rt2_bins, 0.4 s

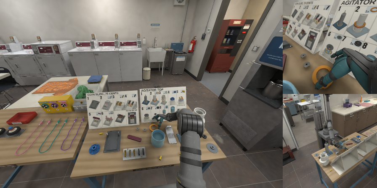R 566 -26 62, -16 59 -79, 96 27 0, 61, tips 13 -11 103, 13 89 104, 5 36 62. Base. Camera 28 149 719, 82 -9 -56, -11 -99 0

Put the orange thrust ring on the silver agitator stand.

0 128 128 126 129 127 128 62 128 128 128 128 128 128 128 128 128 128 128 128
